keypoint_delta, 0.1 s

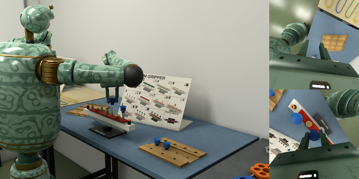R -115 396 1450, 1 100 -1, -97 1 -25, 34. L -533 297 1784, 0 100 -1, 64 1 77, 37. Base. Camera 586, 0 23 97, 100 1 0

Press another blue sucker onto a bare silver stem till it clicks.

R499505500468501493532500509 L500500499 B500500500
